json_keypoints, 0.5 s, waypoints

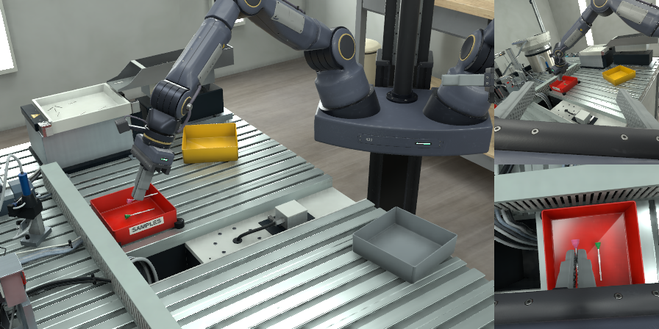R 595 -559 83, 31 -32 -89, -71 -70 0, 3. L 449 75 327, -4 -100 -7, -94 6 -34, 110. Camera 1655 -39 775, -85 -22 -48, -23 97 -4
{"right": {"points": [557.1, -520.4, 190.5, 603.0, -550.8, 83.3, 586.7, -566.8, 83.3]}, "left": {"points": [454.3, 194.8, 335.5, 388.3, 79.4, 305.0, 510.2, 71.1, 349.1]}}

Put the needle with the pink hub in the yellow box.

{"right": {"points": [387.1, -499.0, 214.7, 428.2, -529.8, 105.8, 413.2, -543.1, 105.8]}, "left": {"points": [454.1, 194.7, 335.5, 388.1, 79.2, 305.0, 510.0, 71.0, 349.3]}}
